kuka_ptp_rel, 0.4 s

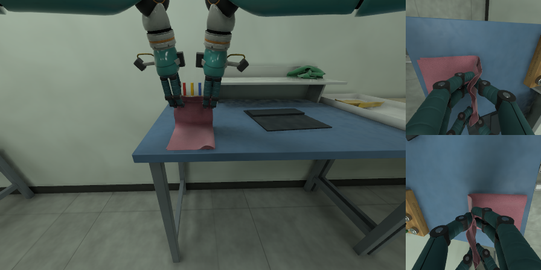R joints 87 26 -61 65 67 -82 -125, 615 -19 952, 29 8 -95, -96 2 -29, 0, tips 0 -8 146, 12 5 147, -12 6 149. L joints 85 35 -60 71 70 -81 -132, 618 76 954, 28 -10 -95, 96 -4 29, 0, tips 0 6 146, 12 -6 148, -12 -6 148. Torso joints 481. Base. Head 0 28. Camera 199 0 1063, 88 0 -48, 0 -100 0

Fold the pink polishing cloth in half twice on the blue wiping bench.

R: PTP_REL {A1 -3.72, A2 4.14, A3 -1.89, A4 14.79, A5 -6.67, A6 0.98, A7 10.06}
L: PTP_REL {A1 -4.17, A2 4.61, A3 -1.05, A4 14.15, A5 -6.29, A6 2.17, A7 9.17}
